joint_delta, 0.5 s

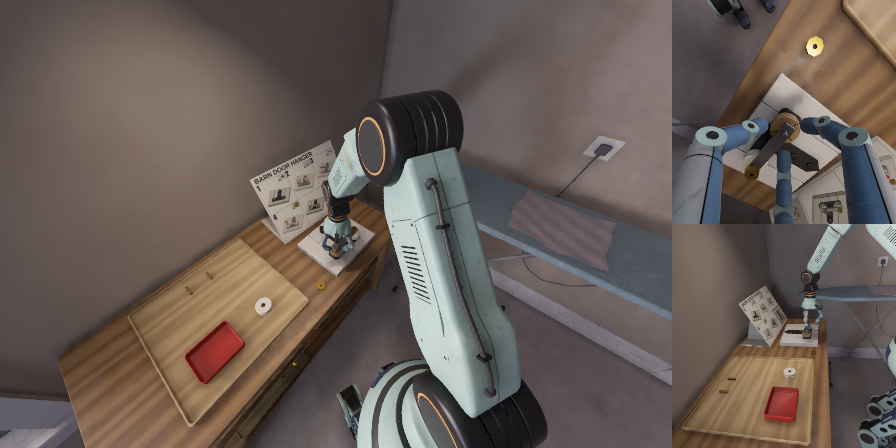R joints 3 34 105 1 34 -36, 474 -25 130, 0 1 -100, 85 53 0, 43, tips 0 -29 146, 26 15 147, -26 15 146. Torso joints 282. Base. Camera 43 177 790, 60 -27 -75, -42 -91 0

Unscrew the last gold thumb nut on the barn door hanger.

R551543407503551583501t500499500i500500500m499500500 B500500500
